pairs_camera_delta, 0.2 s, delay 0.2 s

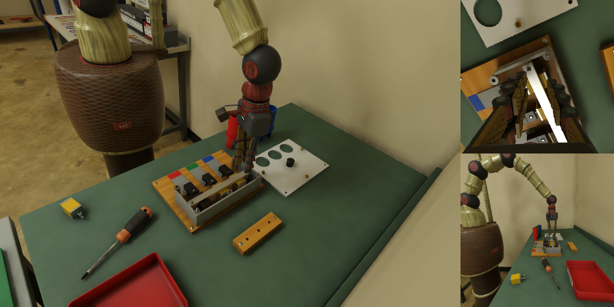R 43 24 716, -8 75 65, 34 64 -69, 28. Base. Camera 581, 9 -76 -64

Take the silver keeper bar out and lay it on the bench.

position x=-48 y=+24 z=-19 rotation rx=+1.5 ry=-15.5 rz=-12.4 | base forward=+0 left=+0 turn_left=+0.0
